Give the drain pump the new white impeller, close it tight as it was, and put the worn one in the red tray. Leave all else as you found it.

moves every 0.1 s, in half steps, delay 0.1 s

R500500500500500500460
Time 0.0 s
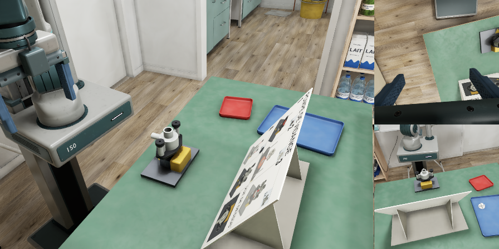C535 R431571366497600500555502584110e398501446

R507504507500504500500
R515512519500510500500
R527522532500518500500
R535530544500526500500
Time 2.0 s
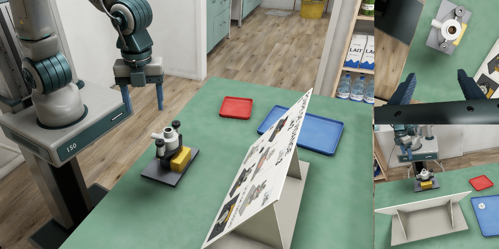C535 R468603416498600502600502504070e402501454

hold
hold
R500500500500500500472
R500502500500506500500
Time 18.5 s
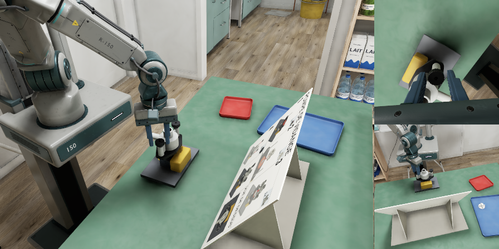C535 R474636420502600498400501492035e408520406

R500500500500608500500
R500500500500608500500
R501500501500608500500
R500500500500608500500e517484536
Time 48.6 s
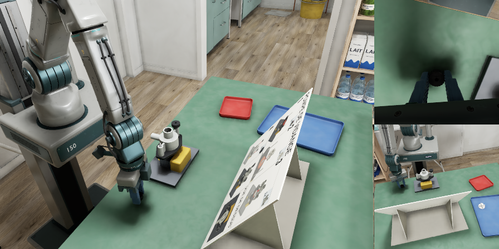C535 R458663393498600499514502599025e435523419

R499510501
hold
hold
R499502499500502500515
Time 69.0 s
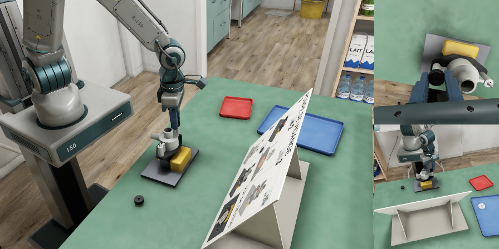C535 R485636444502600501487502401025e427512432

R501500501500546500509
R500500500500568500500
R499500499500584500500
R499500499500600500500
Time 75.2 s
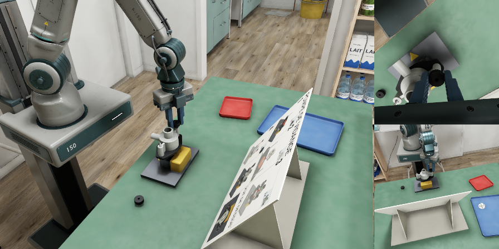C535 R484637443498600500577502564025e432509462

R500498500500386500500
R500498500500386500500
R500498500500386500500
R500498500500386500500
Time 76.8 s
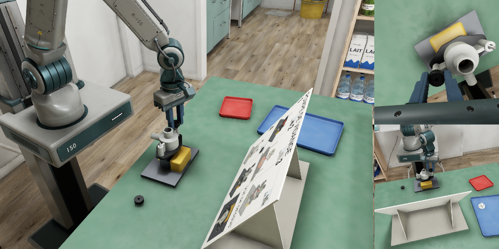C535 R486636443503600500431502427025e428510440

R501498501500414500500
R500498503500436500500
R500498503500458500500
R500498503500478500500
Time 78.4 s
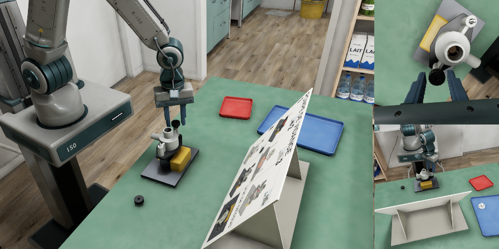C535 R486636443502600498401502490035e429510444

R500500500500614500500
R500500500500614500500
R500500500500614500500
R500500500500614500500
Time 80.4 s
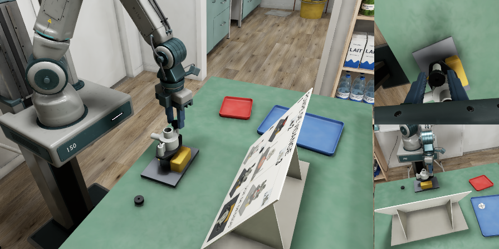C535 R485636444501600503567502426035e434511471

R500502500500614500500
R500502500500612500500
R500500500500600500500
R500498500500584500500
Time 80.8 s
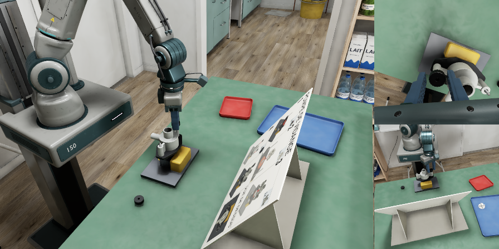C535 R486636444502600502493502400035e436513479

R499498499500562500500e509514533
R499500499500542500500
R500500500499522501500
hold
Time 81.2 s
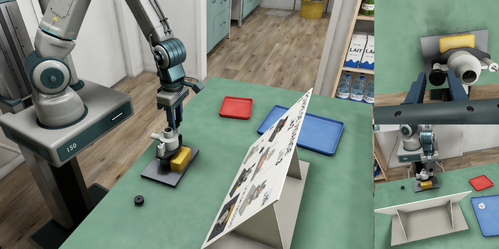C535 R486636444503600501454502411035e438515485

R501500499500500500500
hold
hold
R499500501500500500465
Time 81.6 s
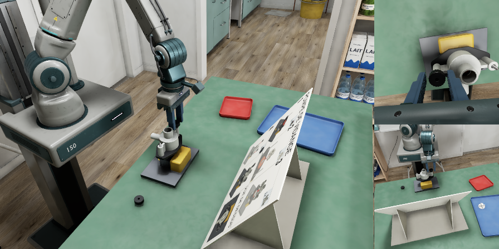C535 R486636444503600500453502412035e438516486

hold
hold
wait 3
R499500501500480500500
R499500501500456500500
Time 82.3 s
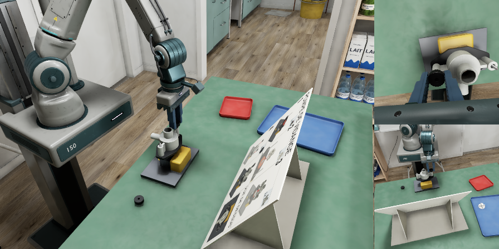C535 R486636444503600500453501412026e438516486

R499500501500432500500
R499500501500416500500
R499500501500400500500
R499500501500390500500
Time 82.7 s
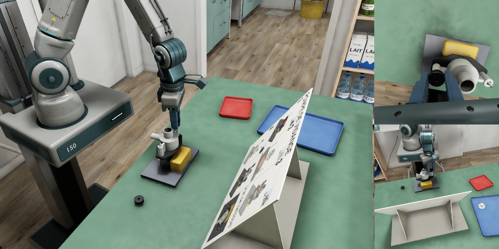C535 R486636444502600501494501400026e437514481

R499498501500386500500
R499498501500386500500
R499498501500386500500
R500498500500386500500
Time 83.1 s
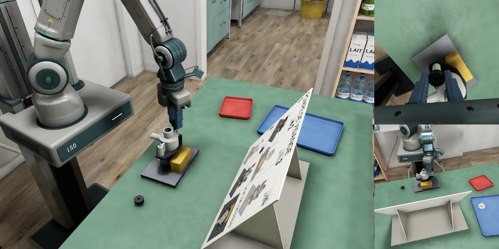C535 R485636444501600502567501425026e435511473

R499498501500386500500
R499498501500384500500
R499498501500384500500
R499498501500386500500
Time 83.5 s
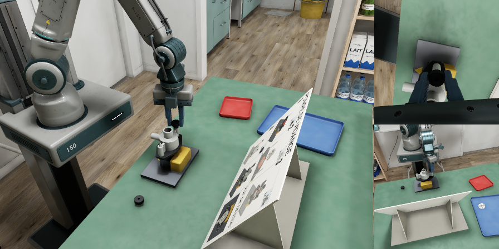C535 R484636444499600502600501498026e433510466

R499498501500386500500e495498480
R499498501500386500500
R500498500500386500500
R501498501500386500500
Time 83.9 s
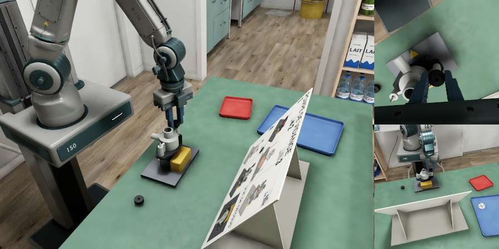C535 R484636443498600501577501564026e432509461

R501498501500386500500
R501496501500386500500
R501496501500386500500
R501496501500386500500
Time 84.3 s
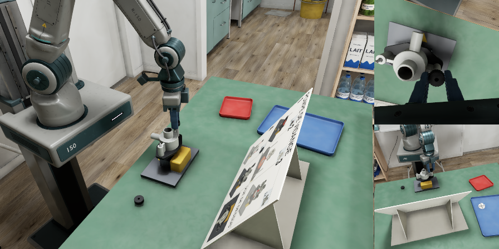C535 R485636442498600498496502600026e431509456

R501496501500386500500
R501496501500386500500
R500496503500386500500
R500496503500386500500
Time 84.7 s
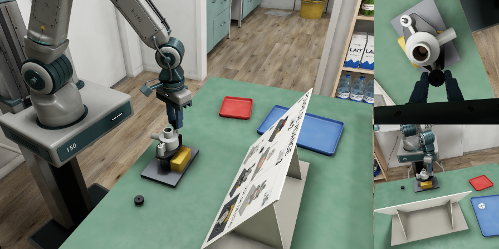C535 R485636442500600497425501566026e430509451

R500496503500386500500
R501496504500386500500
R500496503500386500500
R500494503501386499500e494502479
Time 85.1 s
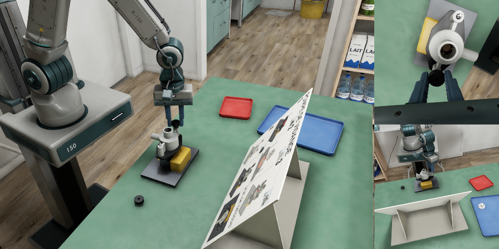C535 R486636443502600498400501490026e429509446

R500496503501386501500
R500500503501388501500
R500500503500398500500
R499500501501414499500
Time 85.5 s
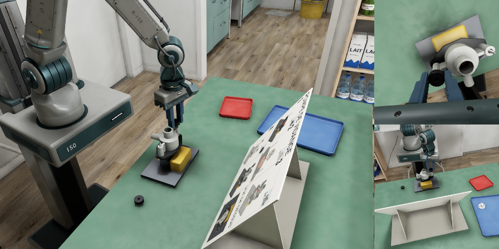C535 R486635444502600499439501421026e428510441

R500500500503438500500
R500500500501458501500
R501500501500478500500
hold
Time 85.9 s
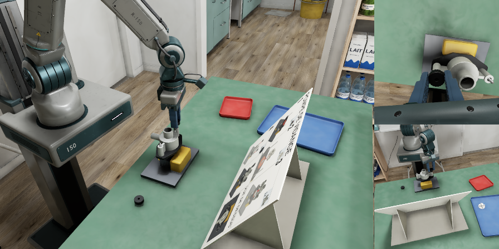C535 R486635444502600501483502402026e427511436

hold
R500486500500506500500
R500474503500510500500
R505466511500518500500
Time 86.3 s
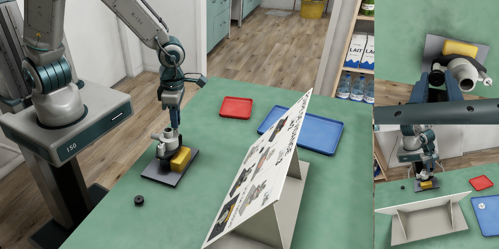C535 R486634444502600501485501401026e426510436

R511470520501526501500
R519482532500532500500
R523494539500536500500
R526504545500538500500
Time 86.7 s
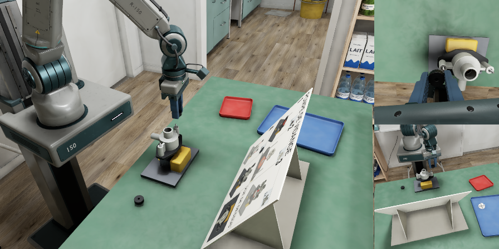C535 R488629448503600501468502405026e424509440

R526508545500538500500
R526508545500536500500
R526508545500536500500
R527508543500536500500
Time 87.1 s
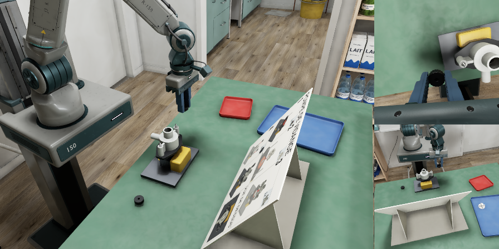C535 R493630457502600500444501417026e430510444

R527508543500536500500
R523512539501538499500
R516518532501538499500
R512524522500536500500
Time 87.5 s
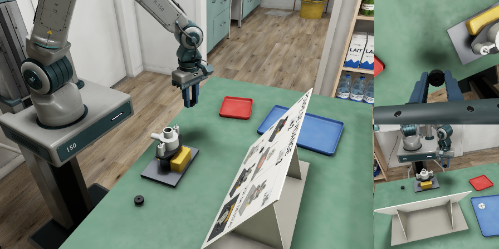C535 R499632465502600500424501435026e436513448

R507532513500536500500
R504536507500538500500
R503538506500538500500
R501538504500536500500
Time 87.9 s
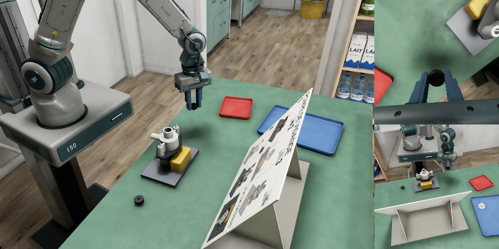C535 R501638468502600499410502457026e442515451

R503540503499536499500
R501540501499536499500
R500540503500536500500
R499540501500538500500
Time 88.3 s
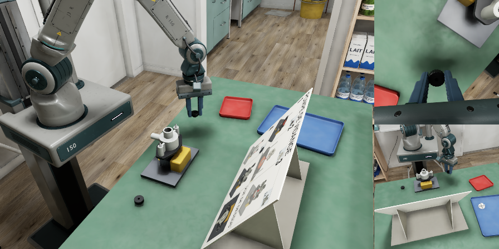C535 R501646469502600498402502482026e447519454

R499540501500538500500
R498544504500536500500
R500548506500536500500
R500550503500532500500
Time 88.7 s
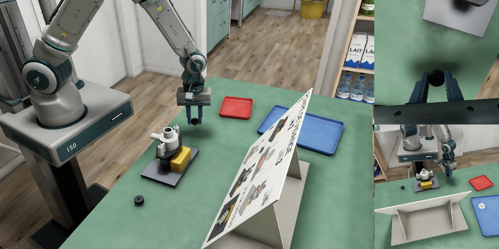C535 R501655469501600498400502509026e453523457

R499548501500526500500
R497538500500520500500
R497526500500512500500
R497514500500506500500
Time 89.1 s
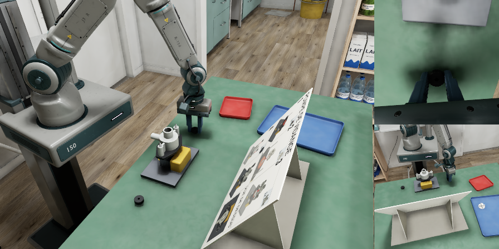C535 R501665470501600498404501528026e459529461

hold
hold
R500502500500500500516
hold
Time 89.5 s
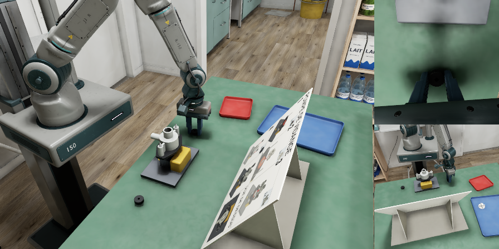C535 R500666470501600497405501531026e460529461

hold
hold
hold
hold
R500480500500504500500
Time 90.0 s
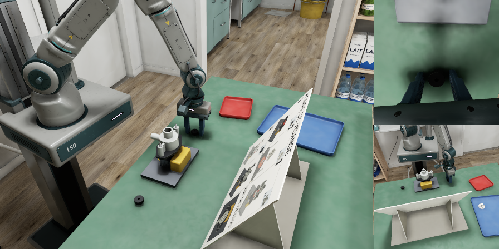C535 R500666470501600497405501531042e460530461

R500456500500508500500e472472505
R501436499500514500500
R500426497500520500500
R502416493500528500500
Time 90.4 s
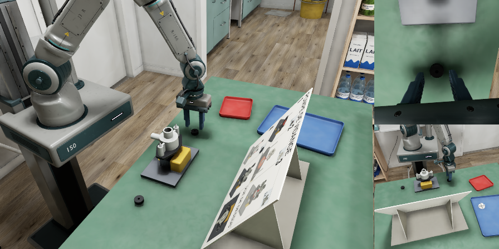C535 R501657470501600497407502538042e455525462

R497412491500534500500
R495416486500538500500
R492424483500540500500
R489430480500540500500
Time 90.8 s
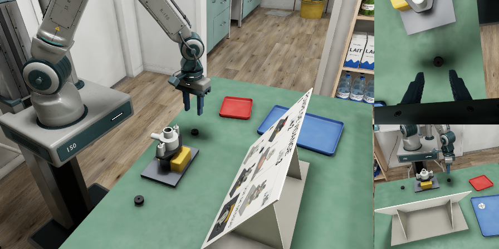C535 R500639467500600497420502559042e443515462

R486436480500538500500
R485448475501538501500
R484460471501540501500
R483474464500540500500
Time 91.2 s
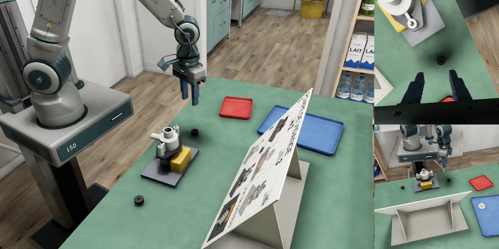C535 R497627463500600498439502580042e432509462

R480484461499540501500
R477494455499540501500
R477496453500540500500
R476498454500538500500
